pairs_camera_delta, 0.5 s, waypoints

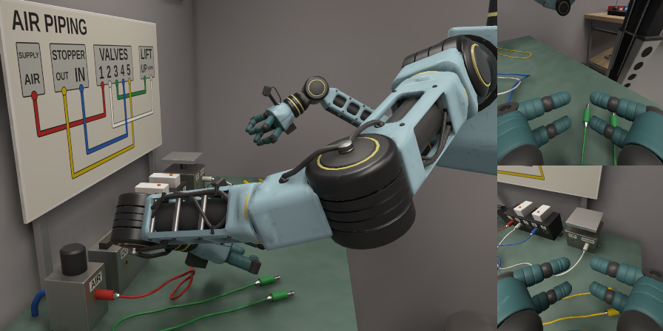R 2 -69 1174, -80 60 -3, -23 -25 94, 22, tips 19 -19 109, 19 19 109, -19 19 109, -19 -19 109. L 14 134 729, 74 27 62, 59 20 -78, 21, tips 19 19 109, 19 -19 109, -19 -19 109, -19 19 109. Base. Camera 380, 0 -97 -25

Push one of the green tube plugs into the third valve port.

R: position x=+0 y=+0 z=+0 rotation rx=+0.0 ry=-0.1 rz=+0.0 grip=-1 thumb thumb_x=+0 thumb_y=+0 thumb_z=+0 index index_x=+0 index_y=+0 index_z=+0 middle middle_x=+0 middle_y=+0 middle_z=+0 ring ring_x=+0 ring_y=-1 ring_z=+0 | L: position x=+12 y=+26 z=-3 rotation rx=+0.0 ry=+9.3 rz=+2.0 thumb thumb_x=+0 thumb_y=+0 thumb_z=+0 index index_x=+0 index_y=+0 index_z=+0 middle middle_x=+0 middle_y=+0 middle_z=+0 ring ring_x=+0 ring_y=-1 ring_z=+0 | base forward=+0 left=+0 turn_left=+0.0
